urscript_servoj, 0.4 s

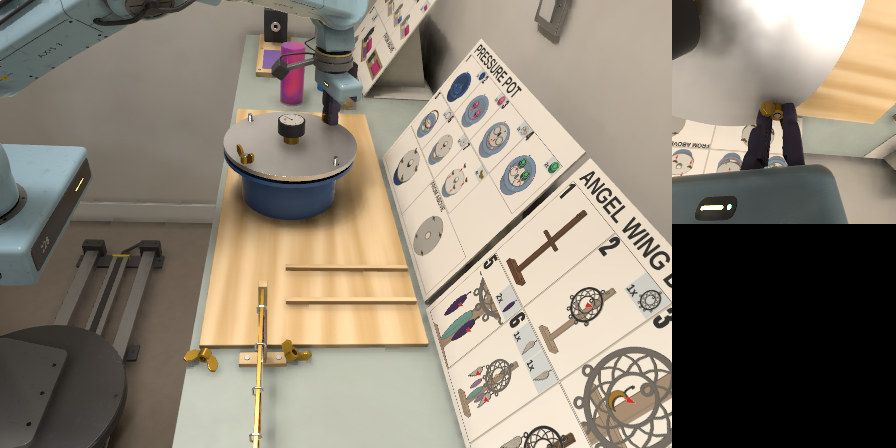R joints 15 54 54 75 -68 85 -6, 655 133 135, 0 0 -100, -37 93 0, 13. Torso joints 447. Base. Camera 565 -737 549, 11 79 -60, 99 -8 8
servoj([0.2533, 0.9373, 0.9441, 1.3159, -1.1871, 1.4873, -0.0985])
rq_move(207)
set_torso([0.447])
set_base([0.000, 0.000, 0.0000])

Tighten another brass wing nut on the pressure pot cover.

servoj([0.2327, 0.9222, 0.8997, 1.3053, -1.1438, 1.4771, 0.1628])
rq_move(253)
set_base([0.000, 0.000, 0.0001])
